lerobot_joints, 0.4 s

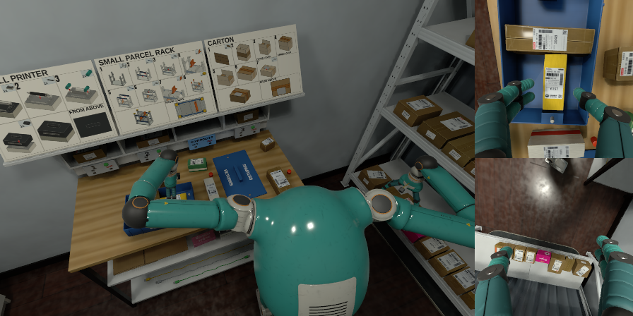R joints -42 64 66 130 -91 93 158, 199 -520 71, 0 0 -100, 87 50 0, 126, tips 0 -75 146, 12 74 147, -12 74 147. L joints 92 127 -78 121 -83 78 25, 333 527 117, -2 18 -98, 99 12 0, 60, tips 0 39 145, 12 -38 147, -12 -38 147. Torso joints 387. Base. Camera -365 265 1084, 67 -5 -74, -11 -99 -3
{"right_j1.pos": -42.1, "right_j2.pos": 63.9, "right_j3.pos": 65.9, "right_j4.pos": 129.9, "right_j5.pos": -90.9, "right_j6.pos": 92.9, "right_j7.pos": 157.7, "right_grip.pos": 100, "right_thumb_x.pos": 0.0, "right_thumb_y.pos": -74.9, "right_thumb_z.pos": 145.6, "right_index_x.pos": 11.5, "right_index_y.pos": 73.7, "right_index_z.pos": 146.7, "right_middle_x.pos": -11.5, "right_middle_y.pos": 73.7, "right_middle_z.pos": 146.7, "left_j1.pos": 92.2, "left_j2.pos": 126.7, "left_j3.pos": -77.9, "left_j4.pos": 121.0, "left_j5.pos": -83.1, "left_j6.pos": 77.6, "left_j7.pos": 25.2, "left_grip.pos": 48, "left_thumb_x.pos": 0.0, "left_thumb_y.pos": 39.1, "left_thumb_z.pos": 145.4, "left_index_x.pos": 11.5, "left_index_y.pos": -38.0, "left_index_z.pos": 146.7, "left_middle_x.pos": -11.5, "left_middle_y.pos": -37.8, "left_middle_z.pos": 146.5, "t1.pos": 387.5, "forward.pos": 0.0, "left.pos": 0.0, "turn_left.pos": 0.0}

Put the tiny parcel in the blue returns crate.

{"right_j1.pos": -42.1, "right_j2.pos": 63.9, "right_j3.pos": 65.9, "right_j4.pos": 129.9, "right_j5.pos": -90.9, "right_j6.pos": 92.9, "right_j7.pos": 157.7, "right_grip.pos": 100, "right_thumb_x.pos": 0.0, "right_thumb_y.pos": -74.9, "right_thumb_z.pos": 145.6, "right_index_x.pos": 11.5, "right_index_y.pos": 73.6, "right_index_z.pos": 146.8, "right_middle_x.pos": -11.5, "right_middle_y.pos": 73.6, "right_middle_z.pos": 146.8, "left_j1.pos": 92.5, "left_j2.pos": 126.3, "left_j3.pos": -76.9, "left_j4.pos": 121.7, "left_j5.pos": -82.5, "left_j6.pos": 78.3, "left_j7.pos": 26.4, "left_grip.pos": 49, "left_thumb_x.pos": 0.0, "left_thumb_y.pos": 39.8, "left_thumb_z.pos": 145.4, "left_index_x.pos": 11.5, "left_index_y.pos": -38.6, "left_index_z.pos": 146.7, "left_middle_x.pos": -11.5, "left_middle_y.pos": -38.8, "left_middle_z.pos": 146.5, "t1.pos": 387.5, "forward.pos": 0.0, "left.pos": 0.0, "turn_left.pos": 0.0}
